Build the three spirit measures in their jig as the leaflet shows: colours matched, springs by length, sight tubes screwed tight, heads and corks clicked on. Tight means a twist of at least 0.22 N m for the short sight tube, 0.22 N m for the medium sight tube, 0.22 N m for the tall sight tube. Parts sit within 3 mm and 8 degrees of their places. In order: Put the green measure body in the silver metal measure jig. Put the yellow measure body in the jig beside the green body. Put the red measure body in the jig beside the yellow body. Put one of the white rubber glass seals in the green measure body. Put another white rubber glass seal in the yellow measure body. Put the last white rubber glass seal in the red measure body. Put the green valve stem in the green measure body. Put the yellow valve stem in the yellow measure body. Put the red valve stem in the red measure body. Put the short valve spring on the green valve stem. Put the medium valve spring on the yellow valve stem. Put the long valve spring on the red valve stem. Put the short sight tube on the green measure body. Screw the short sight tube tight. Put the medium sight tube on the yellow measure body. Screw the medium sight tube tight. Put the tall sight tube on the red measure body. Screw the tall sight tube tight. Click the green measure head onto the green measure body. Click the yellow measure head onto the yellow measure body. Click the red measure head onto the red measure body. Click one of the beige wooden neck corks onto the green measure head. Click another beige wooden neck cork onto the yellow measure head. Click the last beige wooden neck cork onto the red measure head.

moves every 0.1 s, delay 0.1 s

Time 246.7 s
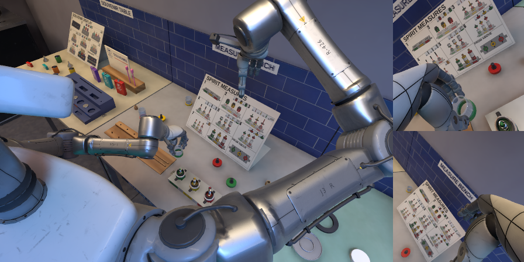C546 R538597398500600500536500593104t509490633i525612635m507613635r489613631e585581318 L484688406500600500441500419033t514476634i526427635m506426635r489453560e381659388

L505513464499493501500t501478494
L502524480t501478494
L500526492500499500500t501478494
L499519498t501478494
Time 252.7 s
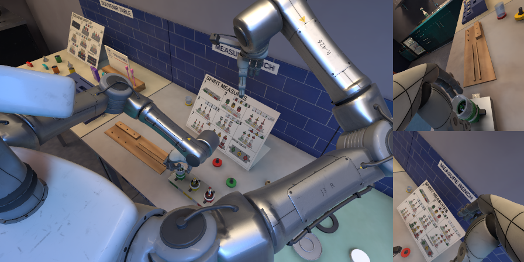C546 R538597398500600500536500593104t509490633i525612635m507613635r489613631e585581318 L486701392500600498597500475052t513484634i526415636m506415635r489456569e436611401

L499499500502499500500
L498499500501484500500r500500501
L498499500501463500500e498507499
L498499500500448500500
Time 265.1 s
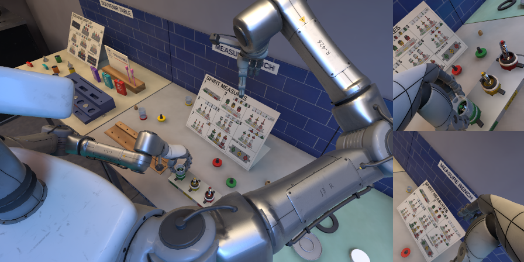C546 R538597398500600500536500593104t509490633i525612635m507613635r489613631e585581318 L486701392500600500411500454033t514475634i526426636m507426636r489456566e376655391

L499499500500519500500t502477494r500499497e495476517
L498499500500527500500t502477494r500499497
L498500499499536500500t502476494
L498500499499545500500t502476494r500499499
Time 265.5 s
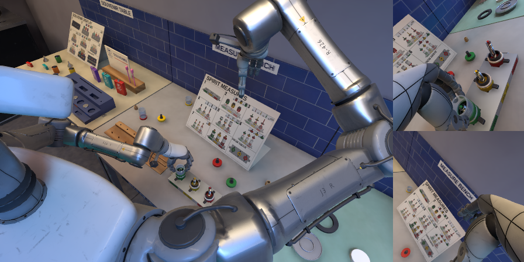C546 R538597398500600500536500593104t509490633i525612635m507613635r489613631e585581318 L486701392499600501402500478033t514475634i526426636m507426635r489455562e374647397

L498500500499550500500t502476494r500499499
L498500501499548500500t502476494e537428532
L498499502499545500500t502476494
L498499501499547501500t501477494
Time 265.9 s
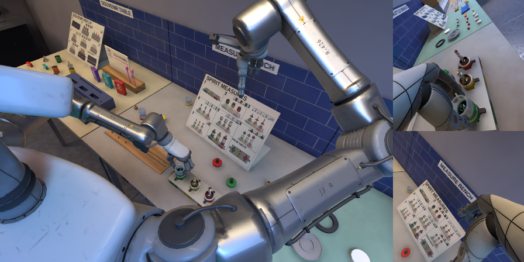C546 R538597399500600500536500593104t509490633i525612635m507613635r489613631e585581318 L486701393500600501410500543033t514475634i526426636m507426635r489454560e382620411

L499499500499550501500t501477494
L499500499499553501500t501477494
L499500499499554501500t501477494
L499499499499555501500t501477494
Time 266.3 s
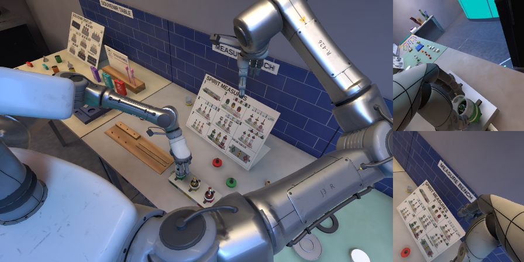C546 R538597398500600500536500593104t509490633i525612635m507613635r489613631e585581318 L486701393501600501458500591033t514475634i526426636m507426635r489454560e398616412

L499499499500555502500t501477494e557500487
L499500499501554502500t501477494
L499500499501554501500t501477494e551496484
L499499500501554501500t501477494
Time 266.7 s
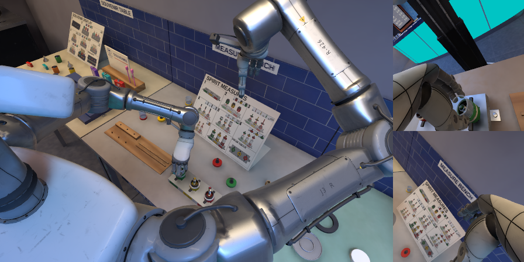C546 R538597398500600500536500593104t509490633i525612635m507613635r489613631e585581318 L486701393501600499533500594033t514475634i526426636m507426635r489454560e418617407

L499499500501555501500t501477494e539494485
L499500499501555501500t501477494
L500500499502554500500t501477494e525492490
L500499499502554500500t501477494
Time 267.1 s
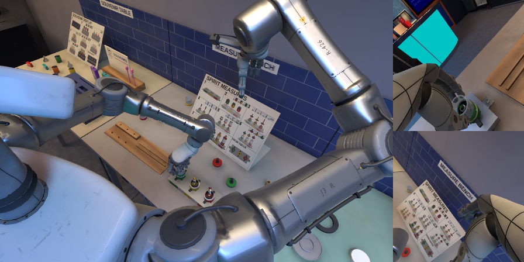C546 R538597398500600500536500593104t509490633i525612635m507613635r489613631e585581318 L486701393500600499589500545033t514475634i526426636m507426635r489454560e432615402

L499499499501552500500t501477494
L499500499501535501500t501477494m499511497
L499499500501515500500t501477494
Lt501477494
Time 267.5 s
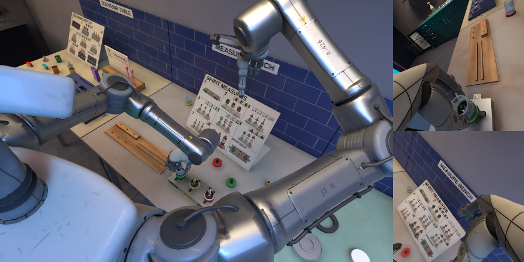C546 R538597398500600500536500593104t509490633i525612635m507613635r489613631e585581318 L486701393500600499598500480033t514475634i526426636m507426635r489454560e437611401

Lt501477494
Lt501481495i499510497m500508497
Lt500493499i500504499m500503499
Lt500501500i500499500m500499500
hold
L499500499i500499500m500499500
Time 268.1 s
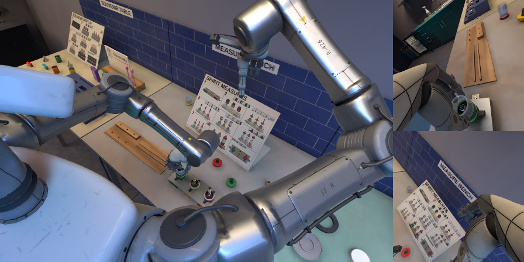C546 R538597398500600500536500593104t509490633i525612635m507613635r489613631e585581318 L486701393500600500597500478035t514476634i526425636m506425635r489454560e437611401

Lt500501500i500499500m500499500
Lt500502500i500498500m500498500
Lt499506500i500493500m500493500r500501503
Lt499507500i500492500m501491500r500502506
Lt499504500m501494500r500503507
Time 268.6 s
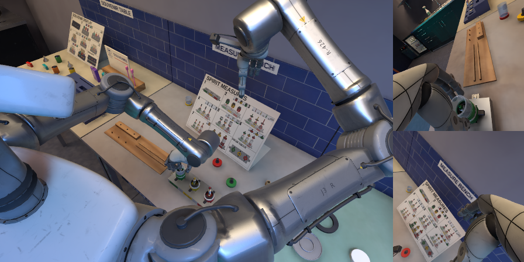C546 R538597398500600500536500593104t509490633i525612635m507613635r489613631e585581318 L487701393500600500597500478045t513481634i526419636m506419636r489455562e437611401

Lr500501506
Lr500500505
L498499499500498500500
L498499500500481500500r500500502e500504499
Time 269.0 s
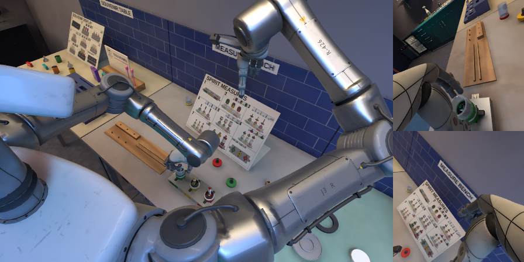C546 R538597398500600500536500593104t509490633i525612635m507613635r489613631e585581318 L486701393500600500598500478052t513484634i526415636m507415636r489456570e437611401

L498499500500460500500
L499499500500447500500
L498499499500444500500e487511504
L497499499500444500500
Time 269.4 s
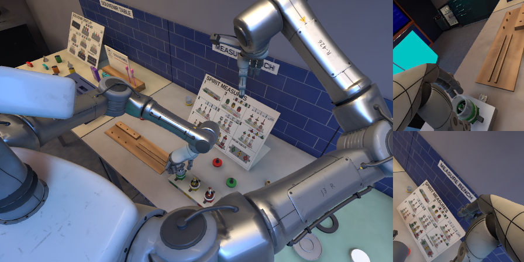C546 R538597398500600500536500593104t509490633i525612635m507613635r489613631e585581318 L486701393500600500594500534052t513484634i526415636m507415636r489456571e435614401

L498499499499445499500
L498499499499444499500e465508512
L498499499499444499500
L498498499500444499500e454503514
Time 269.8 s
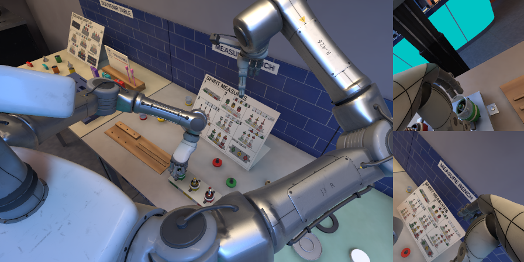C546 R538597398500600500536500593104t509490633i525612635m507613635r489613631e585581318 L486701393499600501542500591052t513484634i526415636m507415636r489456571e423617405

L497499499499444499500
L498498499499444499500e448500510
L498499499499445499500
L499499499500448499500
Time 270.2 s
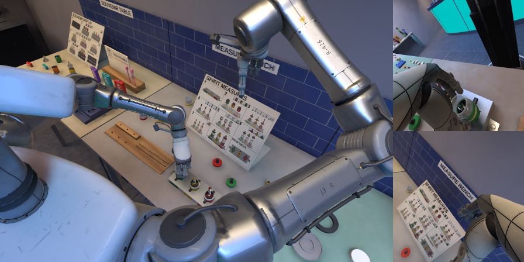C546 R538597399500600500536500593104t509490633i525612635m507613635r489613631e585581318 L486701393498600500465499594052t513484634i526415636m507415636r489456571e403617411

L498500498500452498500e463491504
L499498498500455498500e464503499
L499498497500456498500e460532489
L500499496500456498500
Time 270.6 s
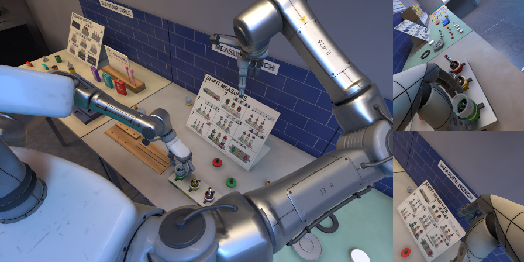C546 R538597398500600500536500593104t509490633i525612635m507613635r489613631e585581318 L486701393498600500414498551052t513484634i526415636m507415636r489456571e388615412

L499500496501452498500
L500499497501447498500
L500499498502444499500
L500498499502446499500
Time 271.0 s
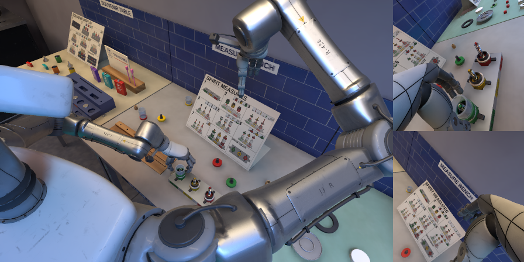C546 R538597398500600500536500593104t509490633i525612635m507613635r489613631e585581318 L486701392499600498401499483052t513484634i526415636m507415636r489456571e374640401

L501498499502463499500
L500499499502484499500
hold
hold
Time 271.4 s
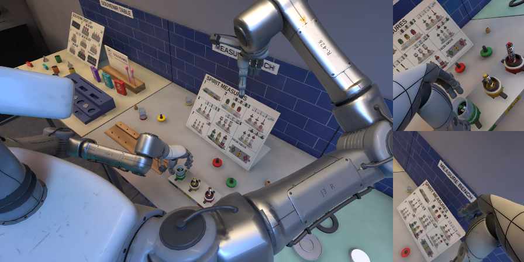C546 R538597398500600500536500593104t509490633i525612635m507613635r489613631e585581318 L486701392501600499418500443052t513484634i526415636m507415636r489456571e377657389

Lt500498500i500502500m500502500
Lt501494500i500506500m500505500
L500499499m500506500
Lt501495500i500506500m500506500
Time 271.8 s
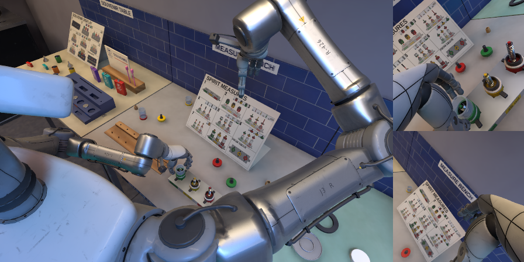C546 R538597398500600500536500593104t509490633i525612635m507613635r489613631e585581318 L486701392501600500417500444045t514480634i526419636m507419636r489456571e377657389

Lt501496500i500506500m500506500
Lt501496500i500506500m500506500
Lt500500499i500506500m500506500
Lt500496499i499503499m500502499
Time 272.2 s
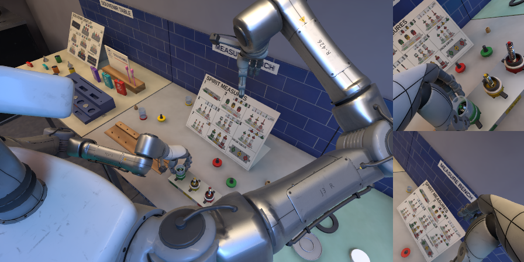C546 R538597398500600500536500593104t509490633i525612635m507613635r489613631e585581318 L486701392500600500417500444036t514477635i526426636m507425636r489456571e377657389

Lt501486497i499505498m500505497r500500498
Lt502477495i498508498m500508497r500500497
Lt502475494i499511497m499510496r500500497
L499499499500501500500t502476494m499511496r500500497
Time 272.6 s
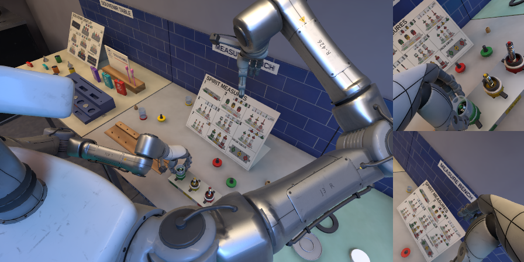C546 R538597398500600500536500593104t509490633i525612635m507613635r489613631e585581318 L486701392500600500417500444033t514475634i526426636m507425635r489456569e377657389

L499499499500503500500t502477494i498512497r500500497
L499499499500505500500t502477494r500500497
L498499500500506500500t502477494r500499497
L498499500500510500500t502477494r500499497
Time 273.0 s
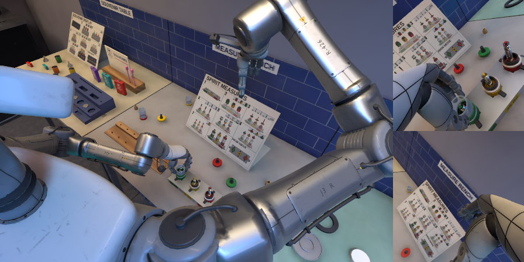C546 R538597398500600500536500593104t509490633i525612635m507613635r489613631e585581318 L487701392500600500415500448033t514475634i525427636m506426635r489456565e377656390

L499499500500515500500t501477494r500499497
L499499499500523500500t501477494
L498499499500531500500t501477494r500499498
L498500499499541500500t501477494
